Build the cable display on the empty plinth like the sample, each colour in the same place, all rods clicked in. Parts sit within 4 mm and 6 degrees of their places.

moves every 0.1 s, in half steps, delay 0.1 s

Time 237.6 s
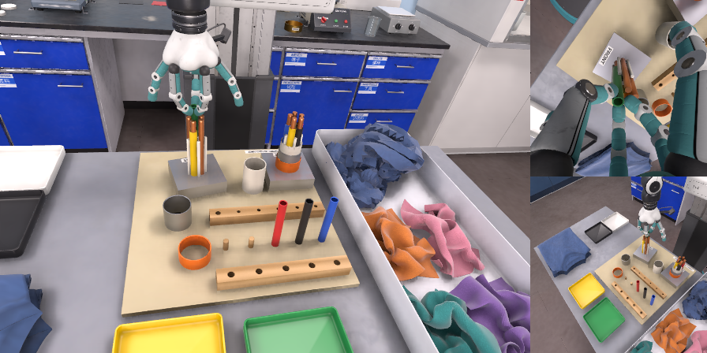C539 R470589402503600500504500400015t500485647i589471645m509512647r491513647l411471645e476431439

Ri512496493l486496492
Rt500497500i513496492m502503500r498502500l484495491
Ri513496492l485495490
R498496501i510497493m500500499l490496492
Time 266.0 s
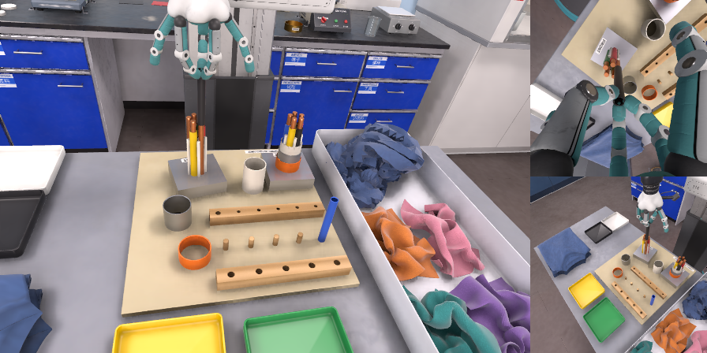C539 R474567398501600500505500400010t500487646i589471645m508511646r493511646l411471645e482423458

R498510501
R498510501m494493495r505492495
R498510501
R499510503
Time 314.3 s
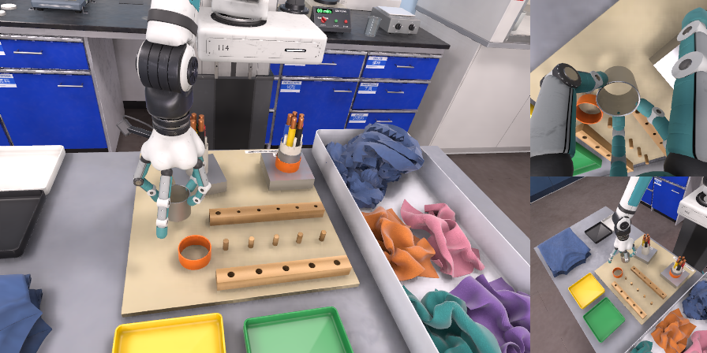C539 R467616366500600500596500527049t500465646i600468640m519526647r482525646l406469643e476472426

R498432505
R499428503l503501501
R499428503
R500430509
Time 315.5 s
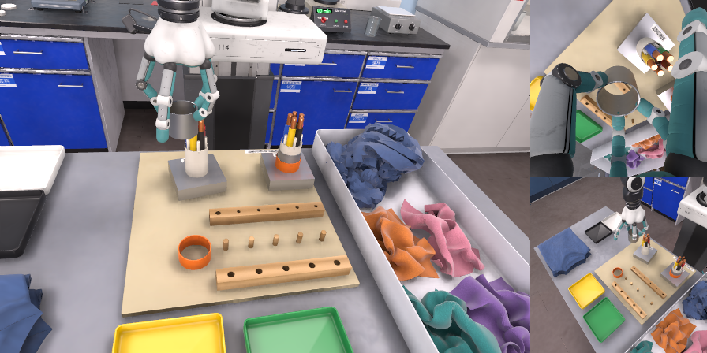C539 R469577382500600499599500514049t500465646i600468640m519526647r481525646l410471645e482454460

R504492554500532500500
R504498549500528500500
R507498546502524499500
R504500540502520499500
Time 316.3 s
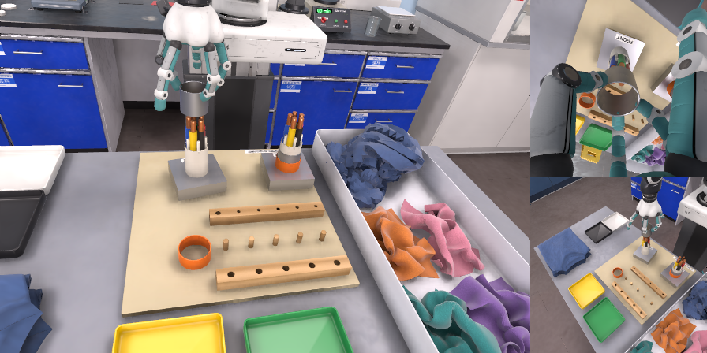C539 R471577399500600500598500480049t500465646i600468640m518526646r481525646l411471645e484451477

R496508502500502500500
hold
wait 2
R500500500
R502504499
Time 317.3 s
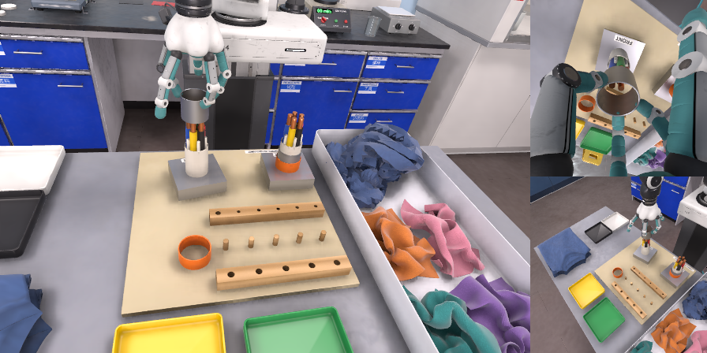C539 R471582399500600500598500479049t500465646i600468640m518526646r481525646l411471645e484451474

R501542502
R500544500
R499538498
R498528501
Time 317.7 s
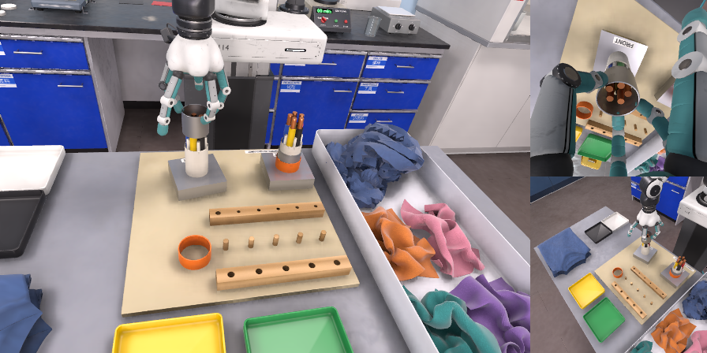C539 R471591399500600500598500479049t500465646i600468640m518526646r481525646l411471645e482452466

R499518503
R501512502
R501508502t499508498r506495498
R499506503
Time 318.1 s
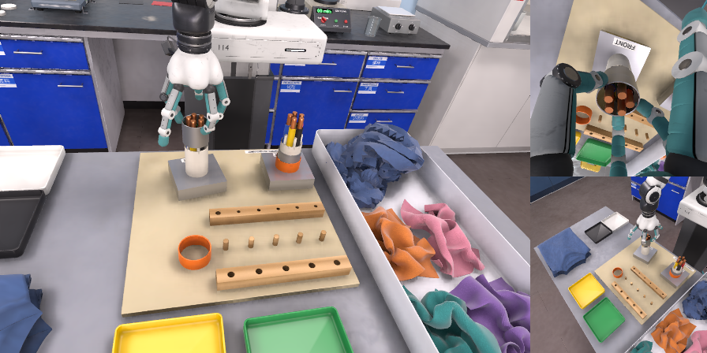C539 R471596399500600500598500479049t500465646i600468640m518526646r481525646l411471645e482453461

hold
R498500501
R498500501
hold
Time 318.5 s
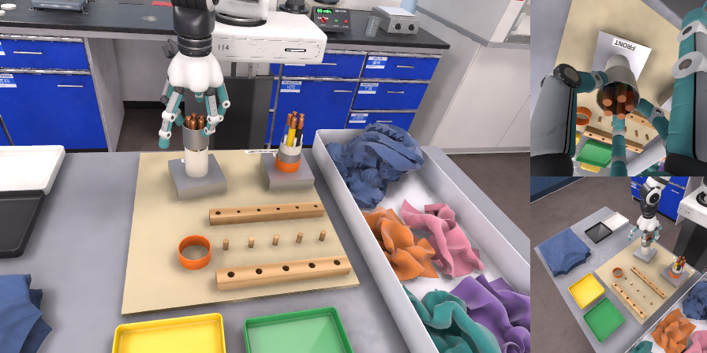C539 R471597399500600500598500479049t500465647i600468640m519525647r482525647l411471645e481454460

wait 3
R499500503
R499502503
R500504500
R500506500
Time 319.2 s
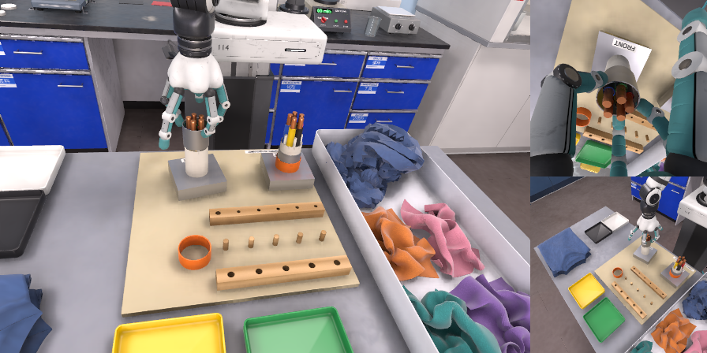C539 R471598399500600500598500479049t500465647i600468640m519525647r482525647l411471645e481454460

R498506501
R498508501
R498510501t499508497m495494497r504494497
R498510501
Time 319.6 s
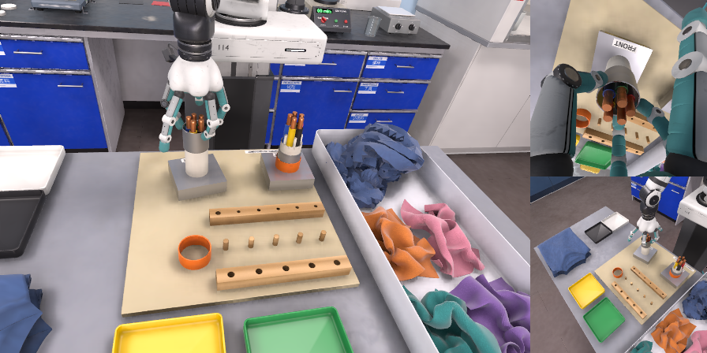C539 R471599399500600500598500479049t500465647i600468640m519525647r482525647l411471645e481454458

R499510503
R501510502
R500510500
R498508501
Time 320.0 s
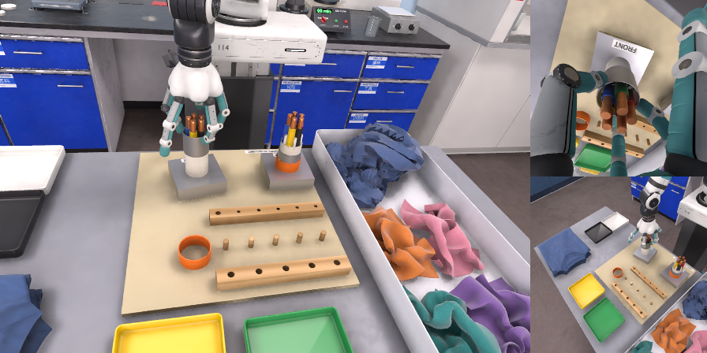C539 R471602399500600500598500479049t500465647i600468640m519525646r482525646l411471645e481455455

R498508501
R499508503
R498510501
R499510503
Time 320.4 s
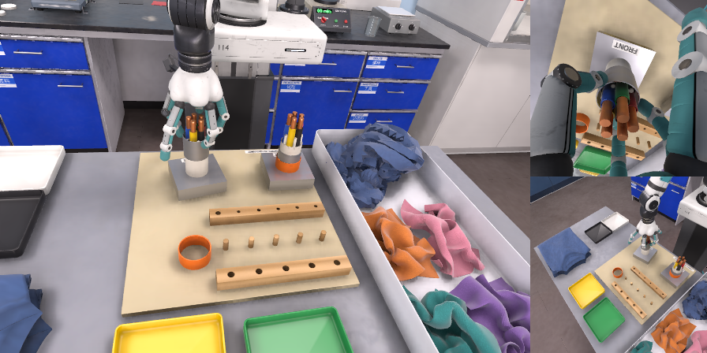C539 R471604399500600500598500479049t500465647i600468640m519525646r482525646l411471645e480456453

R498510501
R498510501
R498510501
R499510503
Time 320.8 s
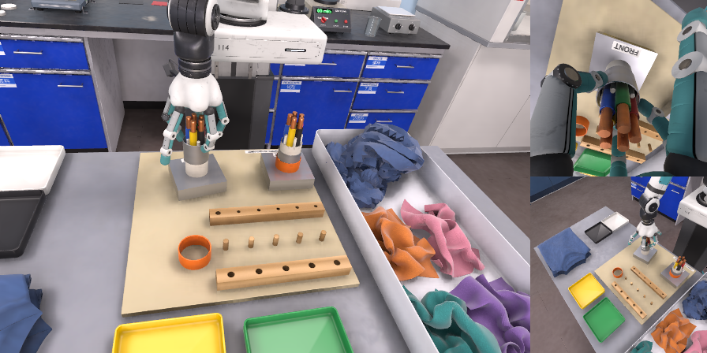C539 R471607399500600500598500479049t500465647i600468640m519525646r482525646l411471645e480457450

R498508501
R498508501
R498510501
R499510503
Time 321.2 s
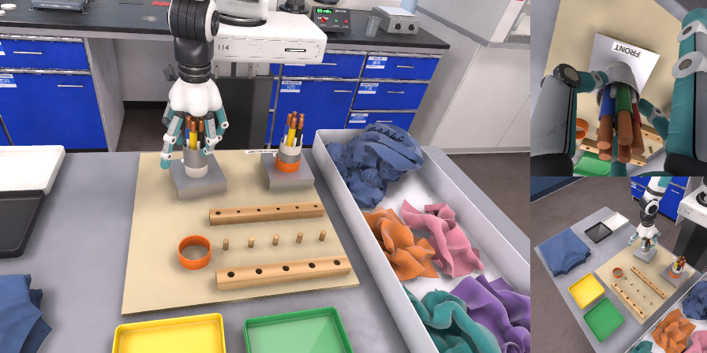C539 R471609399500600500598500479049t500465647i600468640m519525646r482525646l411471645e479458448

R498508501
R498508501
R499508503
R499506503
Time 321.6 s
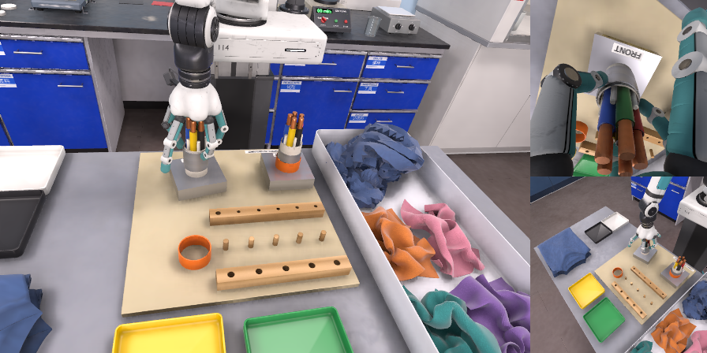C539 R471612399500600500598500479049t500465647i600468640m519526646r482525646l411471645e479459445

R499504503
hold
hold
R499498503t499508497
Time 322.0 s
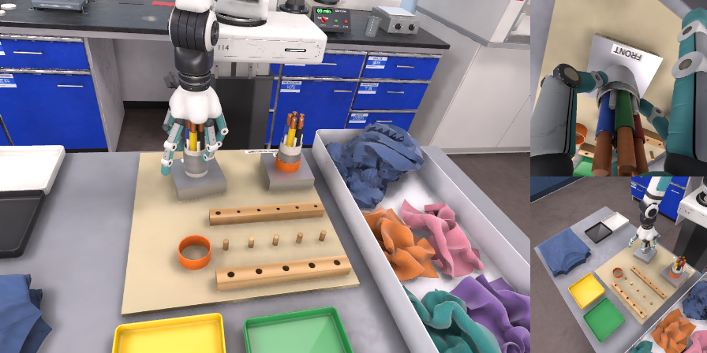C539 R471613399500600500598500479049t500465647i600468640m519526646r481525646l411471645e479460444

Rt500504499m498497499r502497499
Rt500499500m501500500r500500501
Rr500501500
Rm500501500r500501500
Rt500499500m500501500r499501499
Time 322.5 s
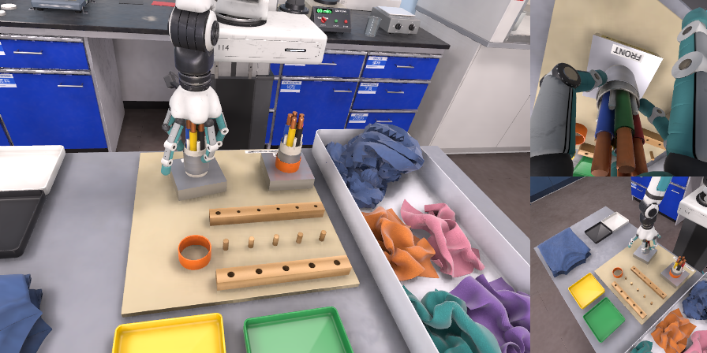C539 R471613399500600500598500479052t500464647i600468640m520526647r481526647l411471645e479460444

Rt500497500i502499498m502503500r498503500l496499498
Rt500494500i505498496m504506500r495506500l490497495
Rt500491500i508497494m506508500r494508500l487496493
Ri509497492m505507500r495507500l485495490
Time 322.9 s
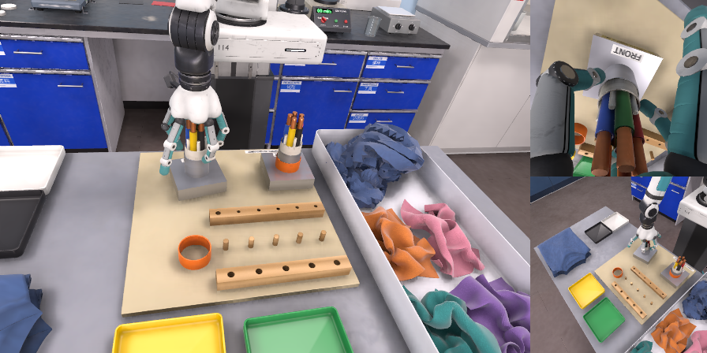C539 R471613399500600500598500479061t500459647i603467638m522530647r478530647l405469642e479460444

Rt500497500i508498493l487496490
Rl491497493
Ri504499497
R501496502l497499498
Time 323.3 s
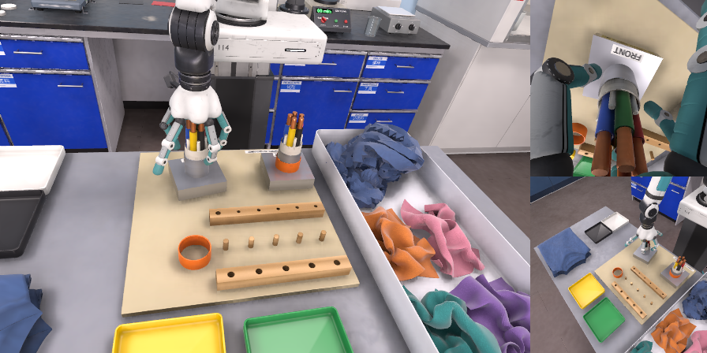C539 R471613399500600500598500479073t500454647i611464630m526536647r474536647l390464632e479460444

R501490502l498499498
R501482502
R500474500
R500464500l499500499
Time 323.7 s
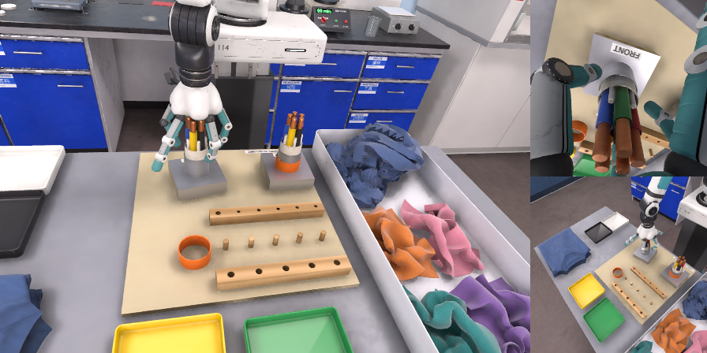C539 R471610399500600500598500479073t500455647i613464629m526536647r474536647l388464630e479459446

R499458503
R499452503
R499446503
R498442501
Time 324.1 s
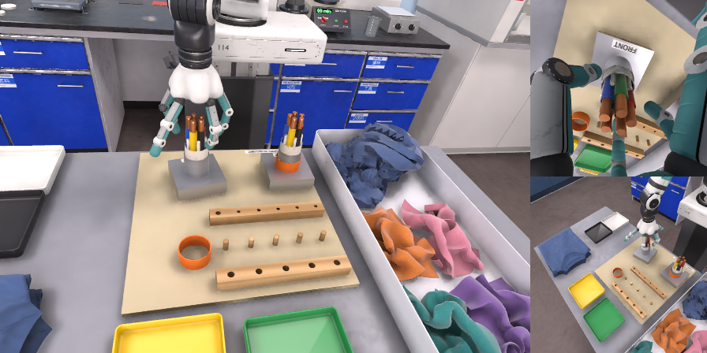C539 R471601399500600500598500479073t500455647i613464629m526536647r474536647l387464629e481455455

R498444501
R499452498
R500462496
R501470493
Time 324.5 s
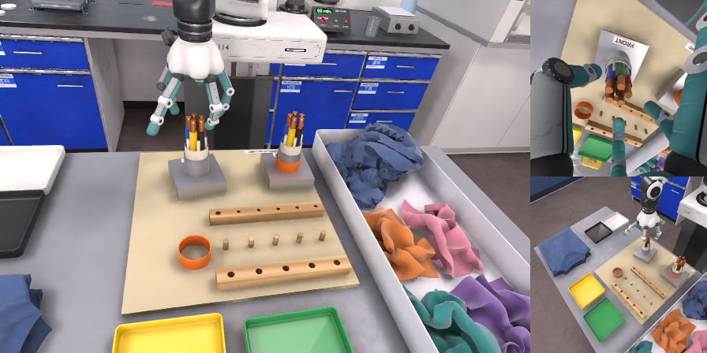C539 R471590399500600500598500479073t500455647i613464629m526536647r474536647l387464629e482452466

R498480492
R498488492
hold
hold
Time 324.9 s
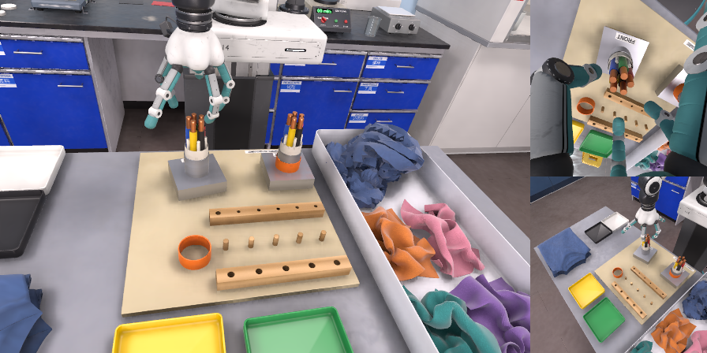C539 R471586397500600500598500479073t500455647i613464629m526536647r474536647l387464629e483452469

R499500503
hold
R497500499t500499500m501502500r499502500
R498500492
R500498482500496500500
R500496469500492500500
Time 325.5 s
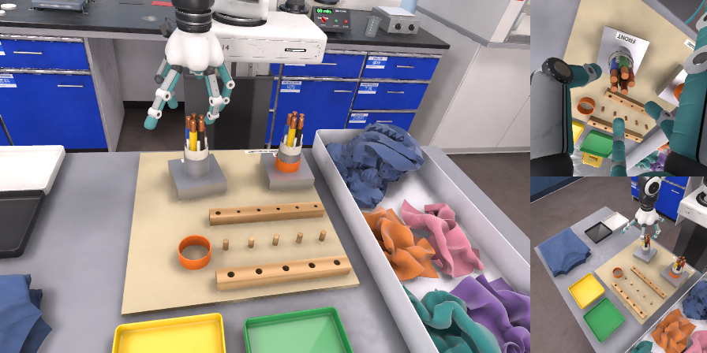C539 R471586396500600500598500479076t500454647i613464629m527537647r473537647l387464629e483452468

R500496455500488500500
R503496443500482500500
R508498434500476500500
R512500429500472500500
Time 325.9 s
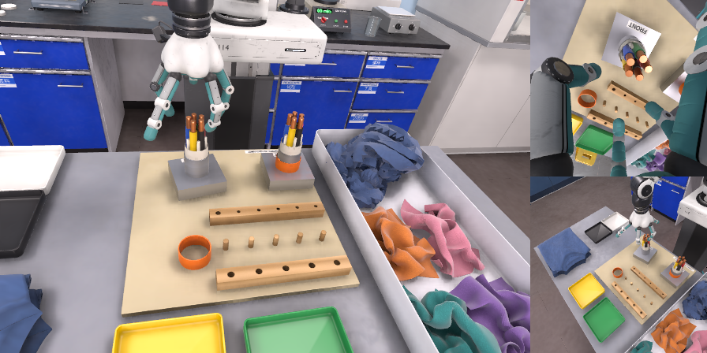C539 R472586387500600500599500488077t500454647i613464629m527538647r473538647l387464629e482454461

R515502426497470499500
R513504427497470499500
R511510428500470500500
R508524429500472500500
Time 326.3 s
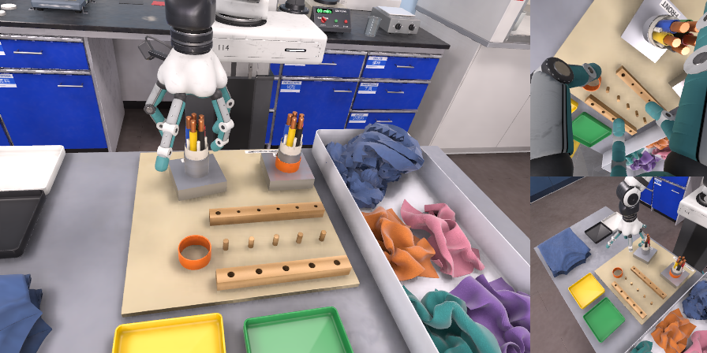C539 R475586371500600500599500510077t500454647i613464629m527538647r473538647l387464629e482458448

R506538435497478499500
R507548441497484499500
R508552447498490501500
R507558454498494501500
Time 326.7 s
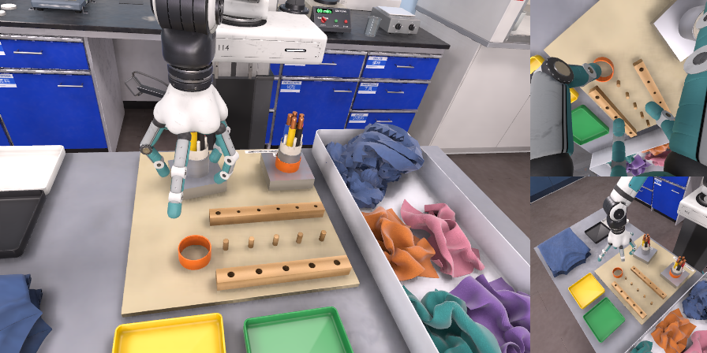C539 R477594356500600500596500527077t500454647i613464629m527538647r473538647l387464629e482466433

R504562462
R500562473
R498560483
R500558491
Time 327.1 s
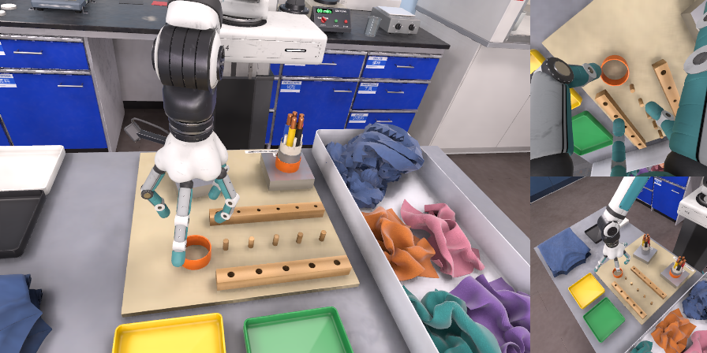C539 R478608347500600500595500530077t500454647i613464629m527538647r473538647l387464629e482475421

R501552497
R500546500
R499540503
R497536504
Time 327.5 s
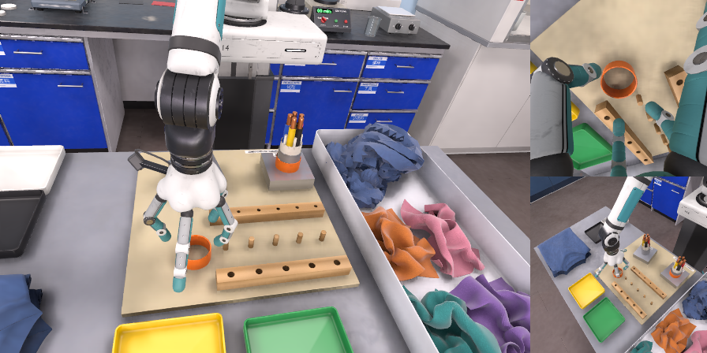C539 R478620345500600500595500530077t500454647i613464629m527538647r473538647l387464629e482482415

R499530503
R499524503
R501520502
R500514500
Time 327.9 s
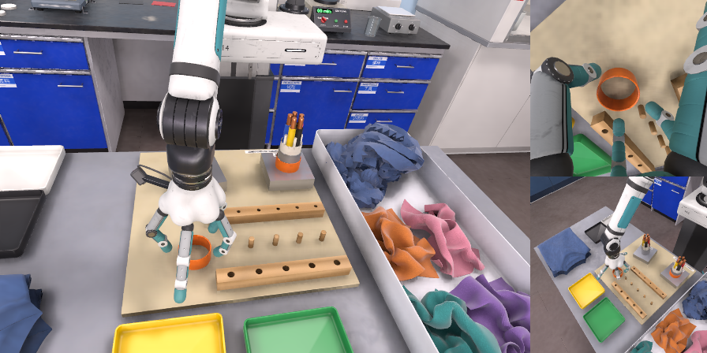C539 R478627346500600500595500530077t500454647i613464629m527538647r473538647l387464629e482486412

R498510501
hold
R499500503
hold
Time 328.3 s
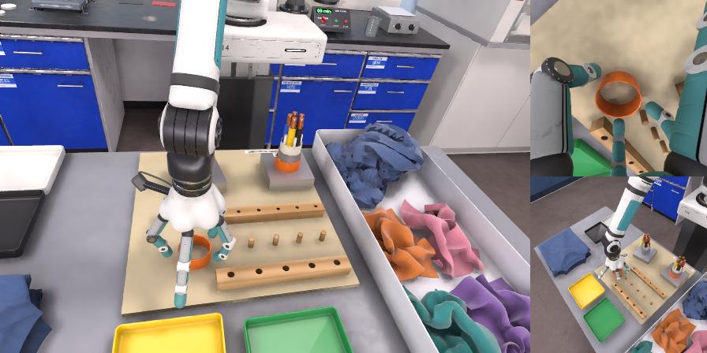C539 R478630345500600500595500530077t500454647i613464629m527538647r473538647l387464629e482488410

hold
Rt500503500m499498500r501498500
R500498500t500506500m497495500r503495500
hold
R501498502t500506500m497496500r503495500
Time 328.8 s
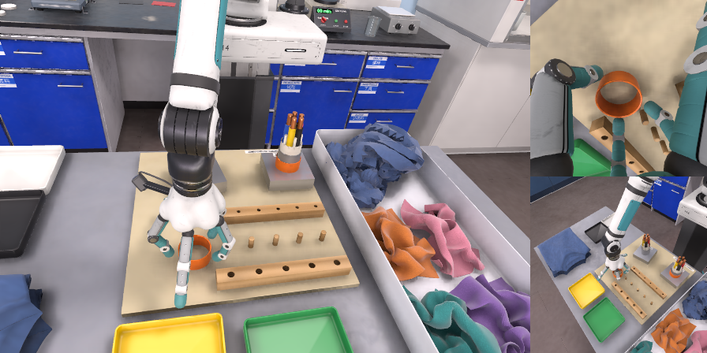C539 R478630345500600500595500530070t500458647i613464629m525535647r475535647l387464629e482488410

Rt500506500m497496500r503495500
Rt500506500m497496500r503496500
Rt500506500m497496500r504496500
Rt500501500m497496500r501499500
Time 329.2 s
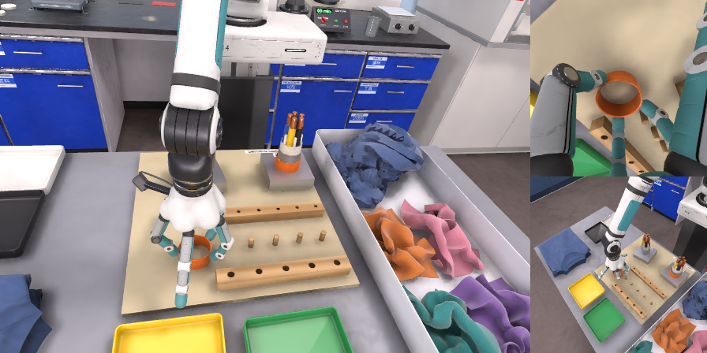C539 R479630345500600500595500530057t500465647i613464629m522530647r478530647l387464629e482488410

Rt500503499m499498499r502498499
Rt500506498i499500501m497496498r503495498l502500502
Rt500510496i495501504m496494497r505493497l504501504
Rt500510496i493502506m495494497r505493497l506502505
Rr505493497l506502505
Ri494502505m495494498l506502505
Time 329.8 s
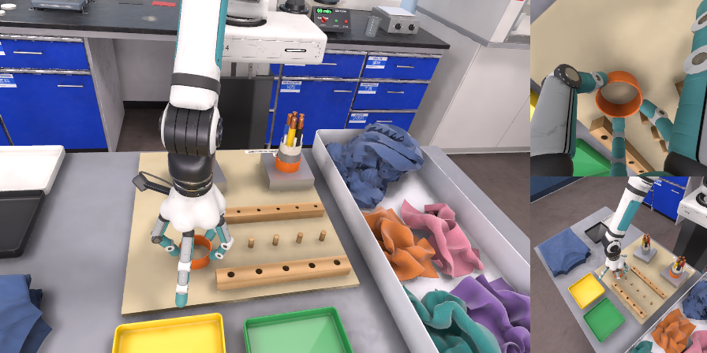C539 R479630345500600500595500530055t500466646i608465634m521529646r479529647l392465633e482488410

Ri494502505l506502505
Ri494502505l506502504
Ri495502504l506502504
Ri498501502l506502504
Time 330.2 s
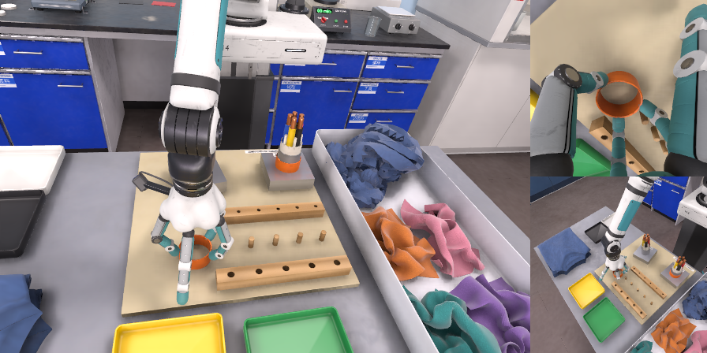C539 R479630345500600500595500530055t500466646i601467639m521530646r479530647l399467639e482488410

Rl507502504
Rl507502504
hold
Rl505502502
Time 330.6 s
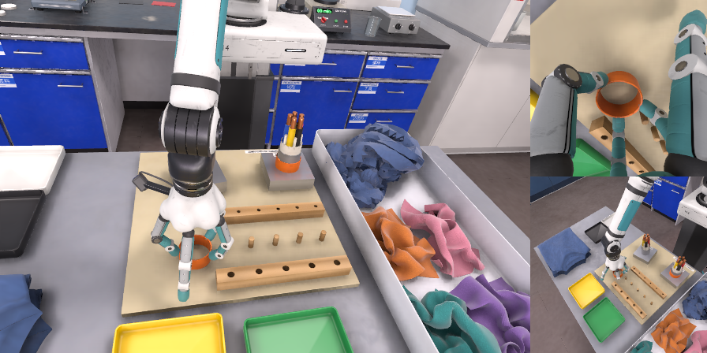C539 R479630345500600500595500530055t500466646i598468641m521530646r479530647l407469643e482488410

hold
hold
R500492500
R500484500
R499474503
